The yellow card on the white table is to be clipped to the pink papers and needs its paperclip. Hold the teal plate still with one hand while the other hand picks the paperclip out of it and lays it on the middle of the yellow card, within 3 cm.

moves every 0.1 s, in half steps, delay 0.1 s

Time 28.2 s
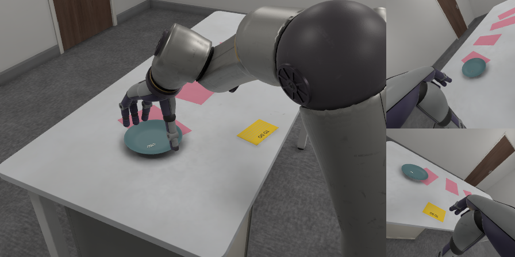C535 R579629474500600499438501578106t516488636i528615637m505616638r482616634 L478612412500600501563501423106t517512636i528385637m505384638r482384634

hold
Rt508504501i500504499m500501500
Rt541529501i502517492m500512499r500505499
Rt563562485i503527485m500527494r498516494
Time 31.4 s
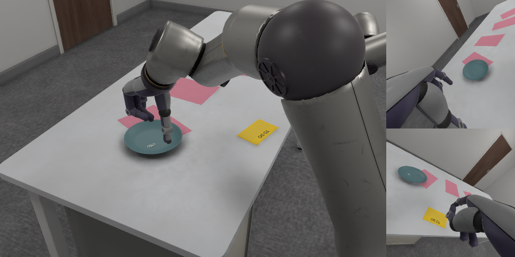C535 R571631475499600500440499580000t536586604i529624633m505528584r489525577 L475613419500600500564500423060t517505637i528394638m506464599r489469588

R399528496504510511500 L472528582t500490495i499511491
R399530491505510513500 L474534582502498499500t500490489i499511483
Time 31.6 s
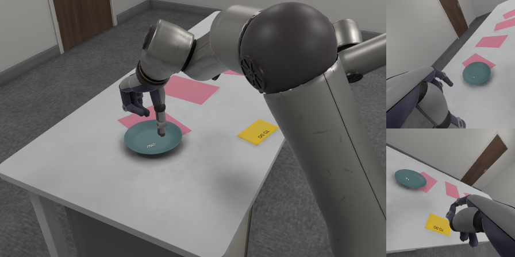C535 R558634476495600501445496583000t536586604i529624633m505528584r489525577 L471616429502600501565500424047t517496637i527403638m505464599r489469588

R400530489503510514500 L476538581502498499500t500486481i499512479
R401532484503508514500 L479542579502496499500t500488484i499510485
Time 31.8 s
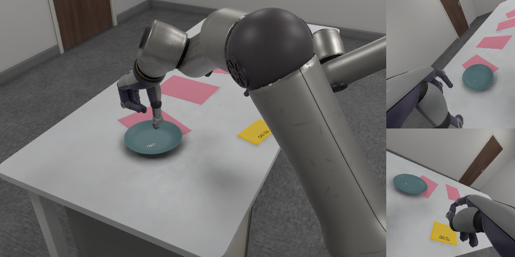C535 R547637475491600503448493585000t536586604i529624633m506528584r489525577 L468620438502600501565499424036t517489632i526411629m506464599r489469588

R403532479503508514500 L483546576504496499500t500490489i499511493
R404534475503508516500 L485550577i499509498
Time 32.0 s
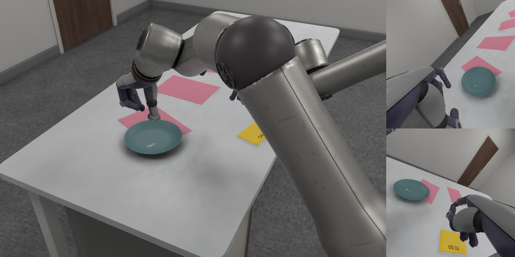C535 R539640474488599504451491587000t536586604i529624633m506528584r489525577 L466623445503600501566499425025t518481622i526417618m505464599r489469588

R406536470503506516500 L488554574502498499500t500493497i499511500
R408540467502506518500 L492558573502496499500t500489498i500506500
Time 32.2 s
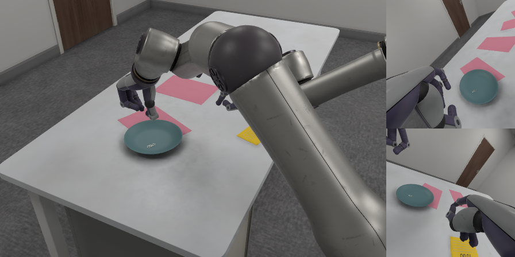C535 R526644471482598506455486588000t536586604i529624633m506528584r489525577 L464630455504600502567499426014t517475615i525425614m505464599r489469588

R410540462500504519500 L494562568t500490499i500505500
R414542461500504519500 L499566564502498499500t500492499i500505499
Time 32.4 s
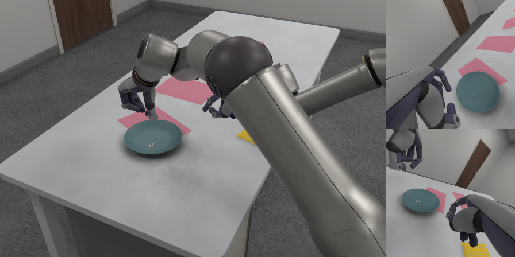C535 R515648467476597507458483589000t536586604i529624633m506528584r489525577 L463636463504600502568499427006t517470613i525431615m506464599r489469588

R416546460500504519500 L501570557502498499500t500495500i500505500
R421550464500504517500 L501572551502496499500t500504499i500503499m500500499r500500499
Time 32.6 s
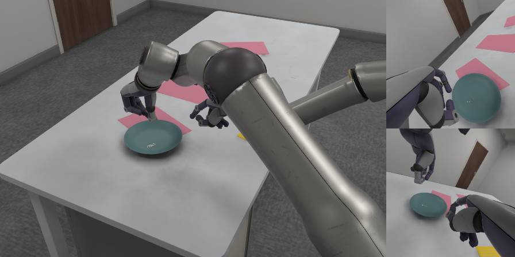C535 R506653463470595508460480590000t536586604i529624633m505528584r489525577 L463643470505600503568499427000t517464613i525433614m506464599r489469588

R434550475501502515500 L503568537t500498497i499507496m500502496r500501496
R448550491500500511500 L504562522t500499500i500501500m500500501r500500501
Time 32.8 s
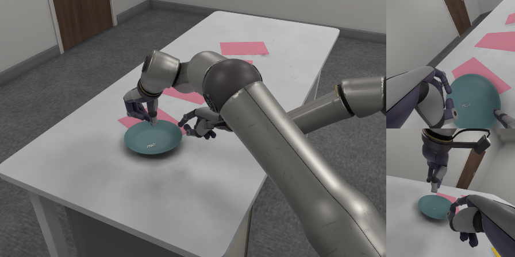C535 R497658459464593508463478590000t536586604i529624633m506528584r489525577 L464651475505600503569498428000t517463613i524436614m505464599r489469588

R466542506501500508500 L501550510503500501500m500500501r500500502
R482532515 L501538504t500499500i500501500m500499501r500500501
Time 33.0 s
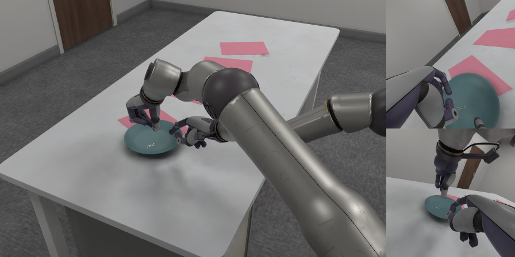C535 R492662458461592508464477590000t536586604i529624633m505528584r489525577 L464656477505600503570498428000t518463611i524439612m506465597r489470586

R493518515 L502522499502500499500t501494497i500507496m500501496r500501496
R497508510 Lt500499501i500499501m500499500r500499500
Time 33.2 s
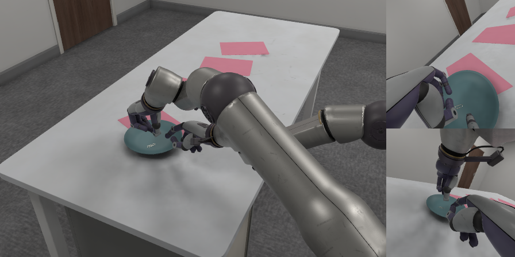C535 R489666458459591508465476590000t536586604i529624633m505528584r489525577 L464661478505600504570499428000t517462613i524438614m506464598r489470588

hold
hold
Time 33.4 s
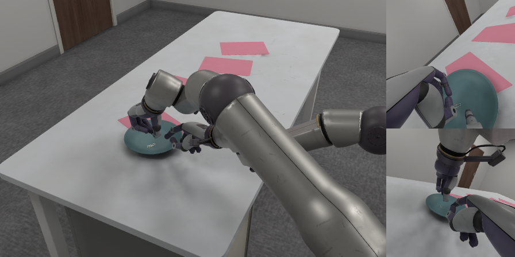C535 R488668460459591508464476590000t536586604i529624633m505528584r489525577 L464663478506600504570499428000t518458611i524442611m506464596r489470586

R501502502 L500502500m500500501r500500501
R501512504 L497510499
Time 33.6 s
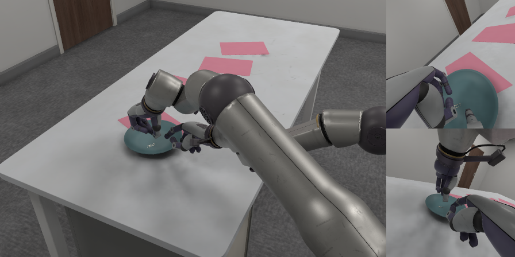C535 R488668460459591509465475590000t536586604i529624633m506528584r489525577 L464663478506600504570499428000t518460613i524438614m506463598r489469588

R501524504 L494520500
R501526502 L496522499
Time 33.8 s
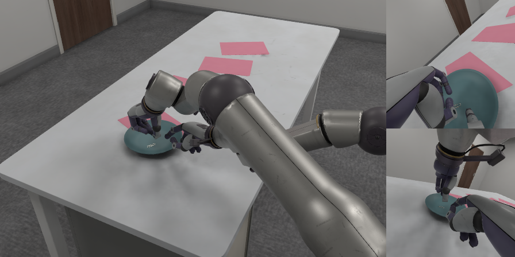C535 R489669460459591509465475590000t536586604i529624633m506528584r489525577 L464664478506600504570499428000t517460613i524437614m506463598r489469588

R501522502498500501500 L498518501
R500510500 L500510500
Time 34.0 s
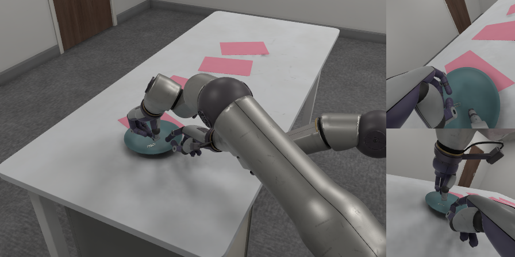C535 R489672461459591509465476590000t536586604i529624633m506528584r489525577 L464666478505600504570499428000t517460613i524437614m505463598r489469588

R500506500 L500504500
hold
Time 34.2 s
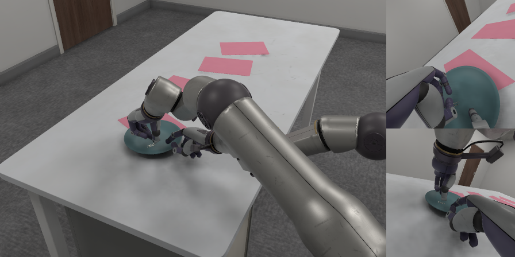C535 R489673461459591508465476590000t536586604i529624633m505528584r489525577 L464668478506600504570499428000t517460613i524437614m506463598r489469588

hold
hold
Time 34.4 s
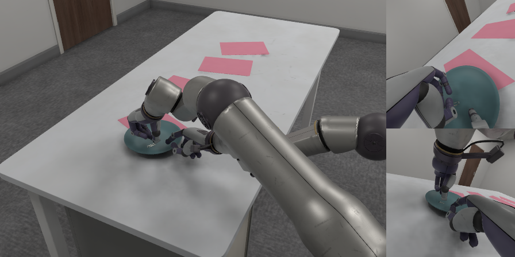C535 R489674461459591508465476590000t536586604i529624633m505528584r489525577 L464668478505600504570499428000t517460613i524437614m505463598r489469588

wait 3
R500502500
hold
R500502500
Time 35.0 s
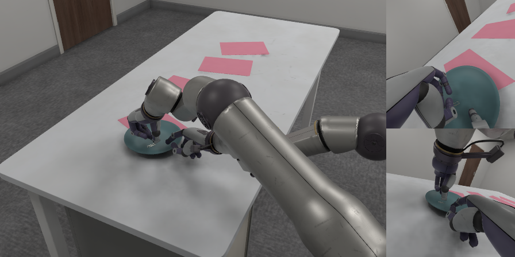C535 R489674461459591508465476590000t536586604i529624633m506528584r489525577 L464668478505600504570499428000t517460613i524437614m506463598r489469588

R500502500
hold
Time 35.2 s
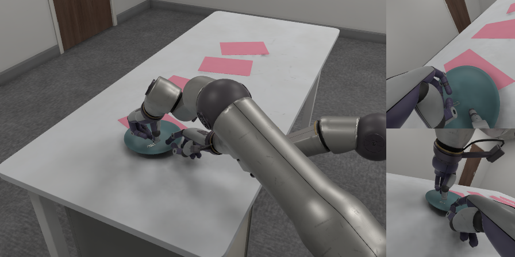C535 R489674461459591508465476590000t536586604i529624633m506528584r489525577 L464668478505600504570499428000t517460613i524437614m506463598r489469588

R500502500
hold
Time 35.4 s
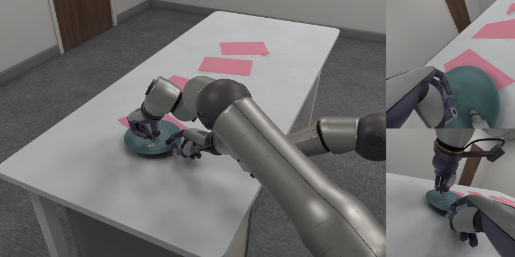C535 R489674461459591508465476590000t536586604i529624633m506528584r489525577 L464668478505600504570499428000t517460613i524437614m505463598r489469588

hold
hold
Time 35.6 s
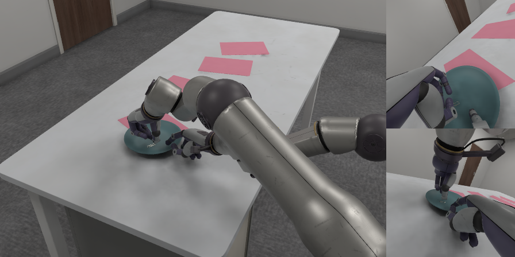C535 R489674461459591508465476590000t536586604i529624633m506528584r489525577 L464668478505600504570499428000t517460613i524437614m506463598r489469588

hold
R500502500
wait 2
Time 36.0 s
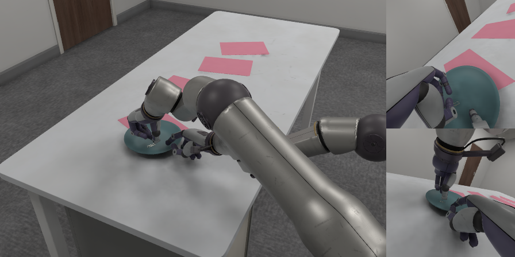C535 R489675461459591508465476590000t536586604i529624633m505528584r489525577 L464668478505600504570499428000t517460613i524437614m506463598r489469588

hold
R500502500
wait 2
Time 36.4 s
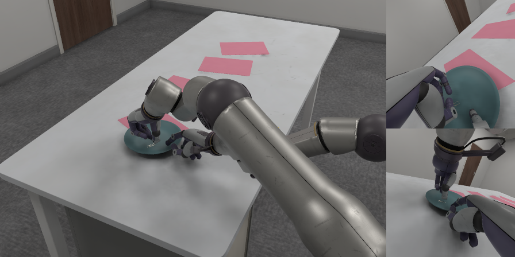C535 R489675461459591508465476590000t536586604i529624633m505528584r489525577 L464668478505600504570499428000t517460613i524437614m506463598r489469588

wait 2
R500502500
hold
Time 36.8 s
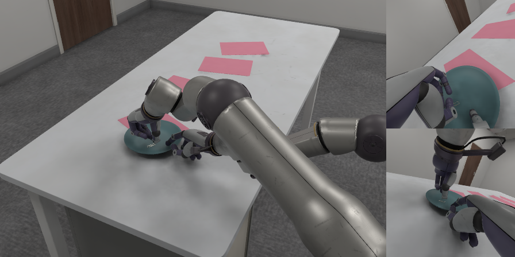C535 R489675461459591508465476590000t536586604i529624633m505528584r489525577 L464668478505600504570499428000t517460613i524437614m505463598r489469588

hold
hold
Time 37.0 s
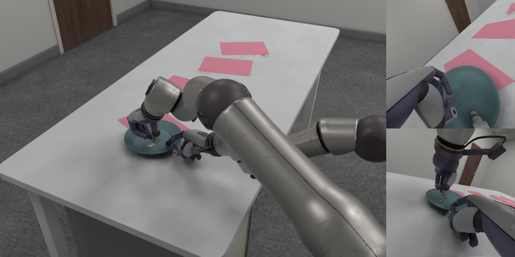C535 R489675461459591508465476590000t536586604i529624633m505528584r489525577 L464668478505600504570499428000t517460613i524437614m506463598r489469588

R500502500
hold
hold
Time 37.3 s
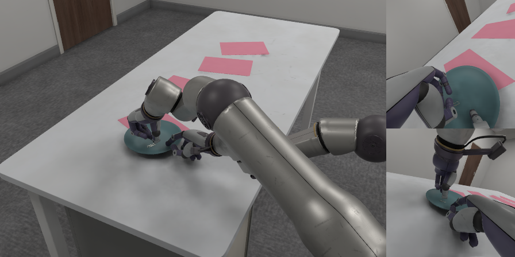C535 R489675461459591508465476590000t536586604i529624633m506528584r489525577 L464668478505600504570499428000t517460613i524437614m506463598r489469588

hold
hold
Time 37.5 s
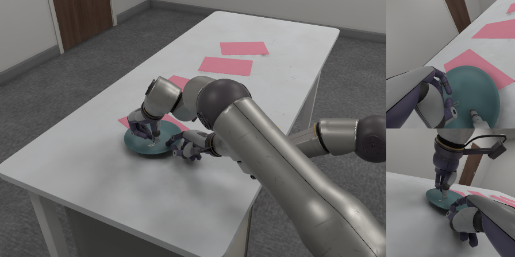C535 R489676461459591508465476590000t536586604i529624633m506528584r489525577 L464668478505600504570499428000t517460613i524437614m506463598r489469588

hold
R500502500
hold
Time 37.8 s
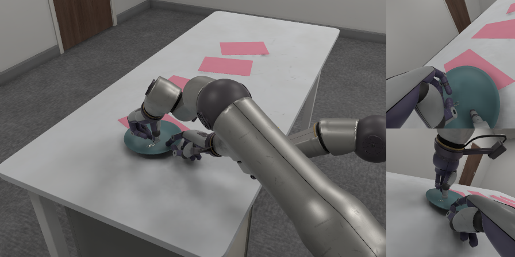C535 R489676461459591508465476590000t536586604i529624633m505528584r489525577 L464668478505600504570499428000t517460613i524437614m505463598r489469588

R500502500
R500502500
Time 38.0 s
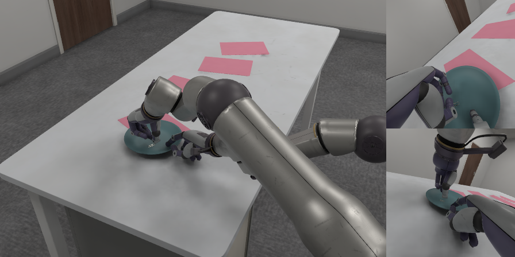C535 R489676461459591508465476590000t536586604i529624632m505528584r489525577 L464668478505600504570499428000t517460613i524437614m506463598r489469588

hold
hold
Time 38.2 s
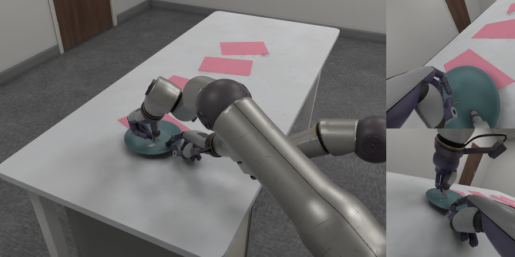C535 R489676461459591508465476590000t536586604i529624632m506528584r489525577 L464668478505600504570499428000t517460613i524437614m506463598r489469588

hold
L500506500499502498500
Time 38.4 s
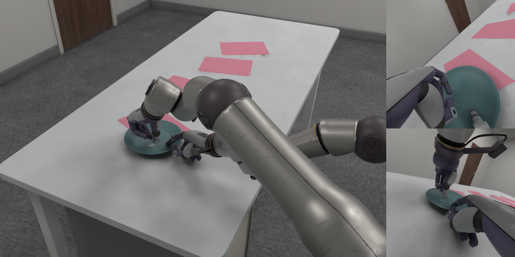C535 R489676461459591508465476590000t536586604i529624632m506528584r489525577 L464668478505600504570499428000t517460613i524437614m506463598r489469588

R500502500 L499512498
L497518499497500499500
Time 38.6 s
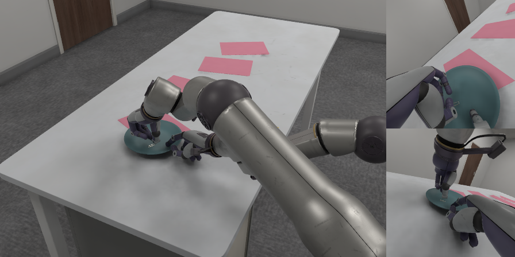C535 R489676461459591508465476590000t536586604i529624632m505528584r489525577 L464669478506600504569499428000t517460613i524437614m505463598r489469588

Ri500499501 L497520499497500499500
L500518500
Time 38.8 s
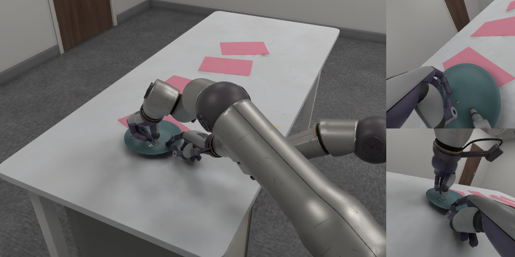C535 R489676461459591508465476590000t536586604i529625632m505528584r489525577 L463670478507600503569498428000t517460613i524437614m505463598r489469588

L500512500
Ri500500499
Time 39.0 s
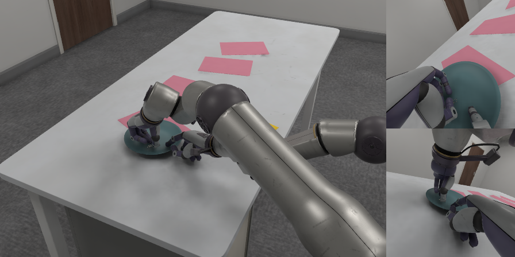C535 R489676461459591508465476590000t536586604i529624633m505528584r489525577 L463672478507600503569497428000t517460613i524437614m506463598r489469588

Ri500501499
Ri500499500 L500500500
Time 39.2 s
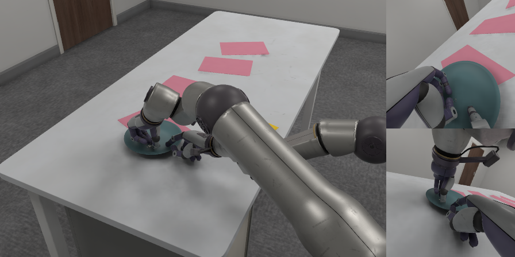C535 R489676461459591508465476590000t536586604i529625632m506528584r489525577 L464673478507600503569497428000t517460613i524437614m506463598r489469588

hold
Ri500498501
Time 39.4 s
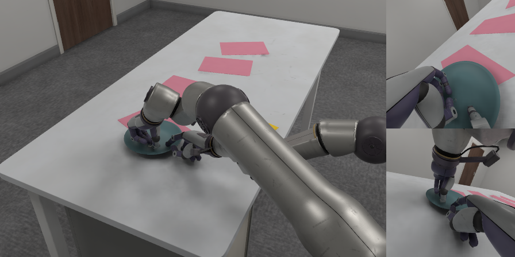C535 R489676461459591508465476590000t536586604i530625632m505528584r489525577 L464673478507600503569497428000t517460613i524437614m505463598r489469588

L500502500
Ri500498501
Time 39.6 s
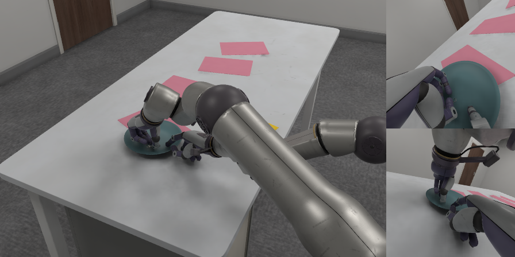C535 R489676461459591508465476590000t536586604i529625632m506528584r489525577 L464673478507600503569497428000t517460613i524437614m505463598r489469588

L500504500
L501504502
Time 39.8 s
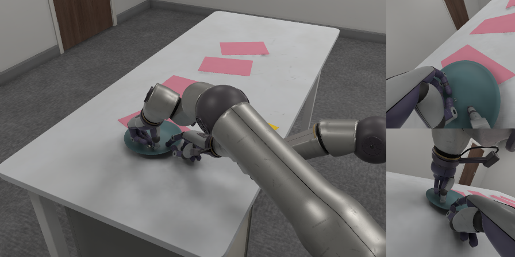C535 R489676461459591508465476590000t536586604i529624632m506528584r489525577 L464673478507600503569497428000t517460613i524437614m506463598r489469588

hold
L500500500
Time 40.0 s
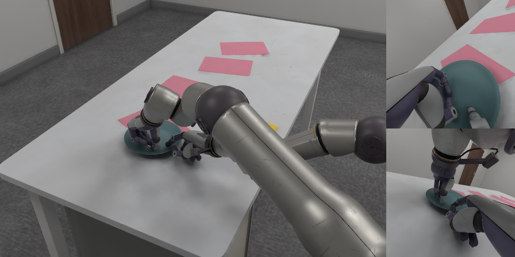C535 R489676461459591508465476590000t536586604i529624633m506528584r489525577 L464674478507600503569497428000t517460613i524437614m505463598r489469588

hold
hold
hold
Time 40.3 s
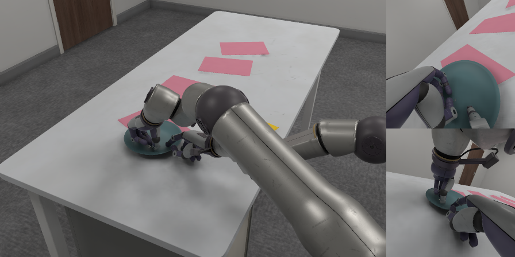C535 R489676461459591508465476590000t536586604i529624633m505528584r489525577 L464674478507600503569497428000t517460613i524437614m505463598r489469588

L500502500
L500504500
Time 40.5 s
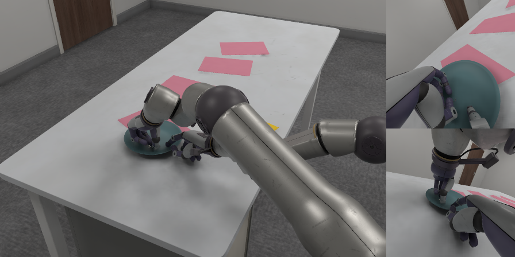C535 R489676461459591508465476590000t536586604i529624633m506528584r489525577 L464674478507600503569497428000t517460613i524437614m506463598r489469588

L500506500
Lt500501499
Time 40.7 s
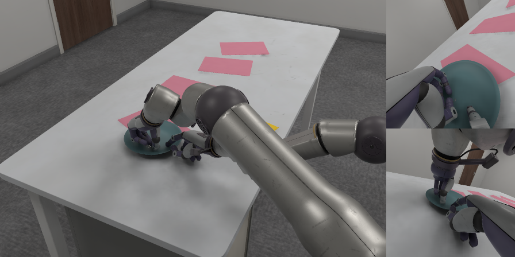C535 R489676461459591508465476590000t536586604i529624633m506528584r489525577 L463674478507600503569497428000t517460613i524437614m506463598r489469588

hold
Ri500498501
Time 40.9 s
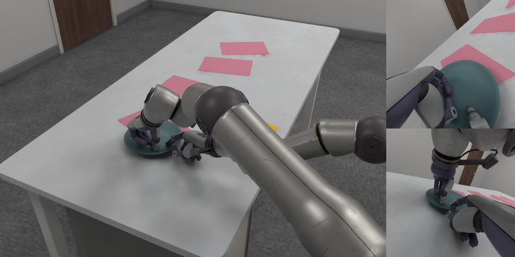C535 R489676461459591508465476590000t536586604i529624633m505528584r489525577 L463674478507600503569498428000t517460613i524437614m506463598r489469588

hold
Li500499501
L502504499
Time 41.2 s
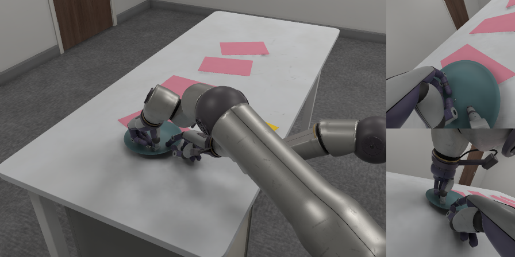C535 R489676461459591508465476590000t536586604i529624633m506528584r489525577 L463674478507600503569497428000t518461612i524438614m506463598r489469588

hold
hold
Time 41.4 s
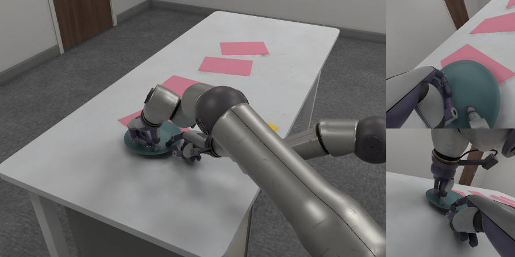C535 R489676461458591508465476590000t536586604i529624633m505528584r489525577 L464674478507600503569498428000t518461612i524438613m506463598r489469588

L500504500i500498501
Li500498502
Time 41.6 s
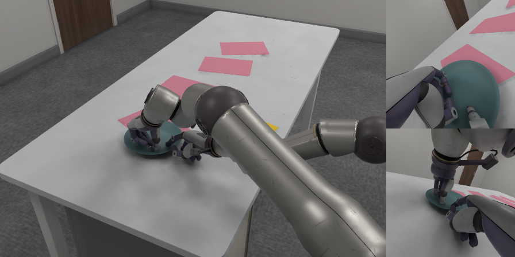C535 R489676461458591508465476590000t536586604i529624633m506528584r489525577 L464674478507600503569498428000t518461612i524438613m505463598r489469588

hold
Lt500500501
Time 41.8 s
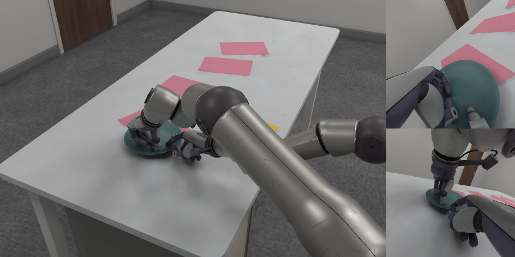C535 R489676461458591508465476590000t536586604i529624633m505528584r489525577 L464674478507600503569498428000t517461612i524437613m506463598r489469588

hold
hold
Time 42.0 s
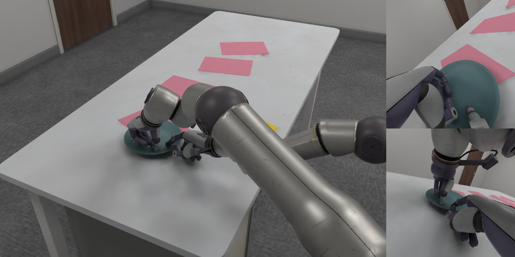C535 R489676461458591508465476590000t536586604i529624633m505528584r489525577 L464674478507600503569498428000t518461613i524437614m506463598r489469588

Li500498502
L502506499t500495500i500504501
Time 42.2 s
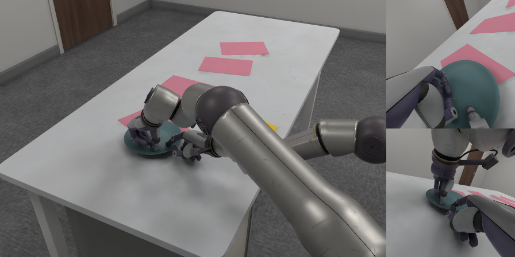C535 R489676461458591508465476590000t536586604i529624633m505528584r489525577 L464674478507600503569498428000t518461613i524437614m506463598r489469588

L503506497
L504506494i500505500
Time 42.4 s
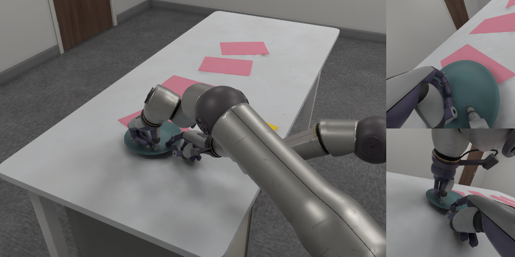C535 R489676461458591508465476590000t536586604i529624633m505528584r489525577 L464674478507600503569498428000t517458613i524440614m505463598r489469588

L504506494i500504500
L504506494
